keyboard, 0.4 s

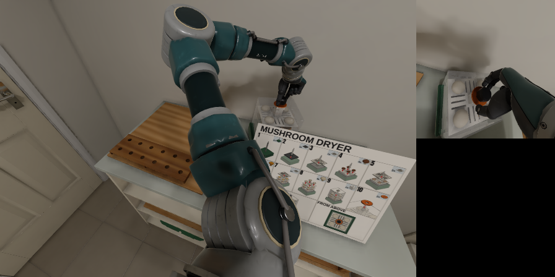R 301 355 579, -1 100 -1, 65 1 76, 45, tips 15 17 125, 23 77 126, 6 77 125, -10 40 65, -22 39 59. Base. Head -68 45. Camera 612, 0 71 70, 100 0 0

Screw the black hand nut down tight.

> w1 q44 x1 ring 0 0 1
